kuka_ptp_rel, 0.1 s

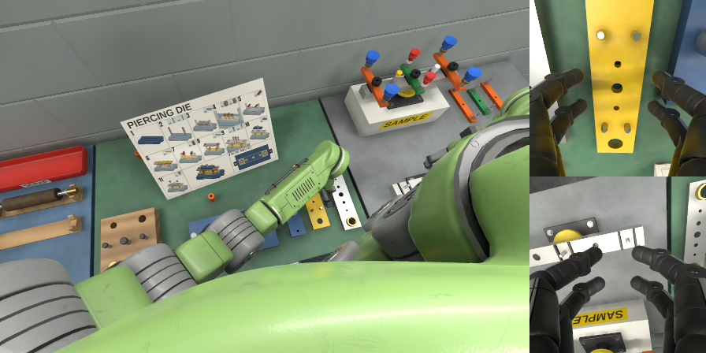R joints 64 -26 81 61 114 155 -31, 242 -537 225, 0 0 -100, 17 99 0, 29, tips 18 -23 147, 18 22 146, -18 22 146, -18 -23 147. L joints -61 22 16 50 146 106 118, 323 -236 28, 0 0 -100, -1 100 0, 68, tips 19 42 147, 18 -42 147, -18 -42 147, -18 43 147. Torso joints 831. Base. Head -13 67. Camera 88 -16 834, 38 -9 -92, -23 -97 0

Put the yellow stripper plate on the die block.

R: PTP_REL {A1 0.16, A2 1.56, A3 0.19, A4 -2.15, A5 1.33, A6 -1.31, A7 6.78}
R: GRIP(29.4)
L: PTP_REL {A1 -0.02, A2 0.39, A3 -0.61, A4 -0.50, A5 0.47, A6 -1.00, A7 0.50}
L: GRIP(61.1)
L: SET_thumb({thumb_x 0.0, thumb_y -4.0, thumb_z 0.0})
L: SET_index({index_x 0.0, index_y 3.8, index_z 0.0})
L: SET_middle({middle_x 0.0, middle_y 4.7, middle_z 0.0})
L: SET_ring({ring_x 0.0, ring_y -3.8, ring_z 0.0})
SET_torso({t1 -0.8})
